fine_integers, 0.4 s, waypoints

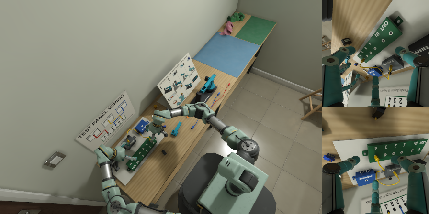R 579 -28 941, 17 28 -94, 46 83 33, 82, tips 0 -49 147, 42 25 147, -42 24 147. L 598 183 973, -12 -39 -91, 28 87 -40, 104, tips 0 60 147, 52 -30 147, -52 -30 146. Base. Camera 142 212 2069, 41 -34 -85, -75 -65 -10
57910,-2802,94079,7509,29151,4881,8156,0,-4879,14671,4249,2455,14710,-4195,2429,14711,59848,18336,97320,-4618,-29813,6292,10363,0,5984,14666,5194,-2981,14697,-5191,-2952,14619,0,0,0

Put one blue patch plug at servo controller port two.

54195,-7709,97491,4432,30203,3836,8187,0,-4855,14669,4278,2480,14712,-4219,2455,14713,59847,18322,97321,-4618,-29816,6283,10428,0,5993,14680,5192,-2987,14648,-5221,-2967,14617,7,10,0
